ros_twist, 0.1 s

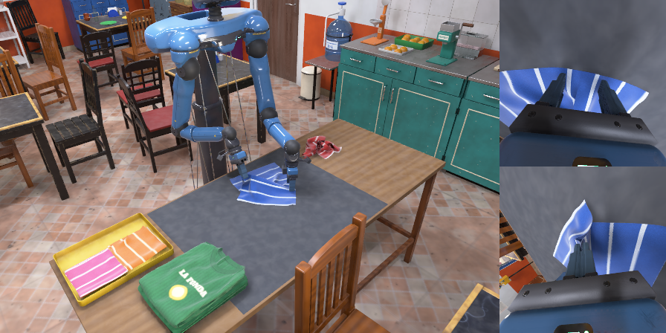R 393 -156 893, 52 -4 -85, -85 6 -52, 3. L 536 29 822, 0 0 -100, 81 -59 0, 62. Base. Camera 1600 -1104 1981, -64 52 -56, 65 76 -3

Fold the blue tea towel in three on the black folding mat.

right_twist: {linear: {x: 0.000, y: 0.000, z: 0.000}, angular: {x: 0.00, y: 0.00, z: 0.00}}
right_gripper: {position: 0.002}
left_twist: {linear: {x: -0.002, y: -0.005, z: -0.030}, angular: {x: 0.00, y: 0.00, z: 0.00}}
left_gripper: {position: 0.062}
cmd_vel: {linear: {x: 0.000, y: 0.000}, angular: {z: 0.00}}
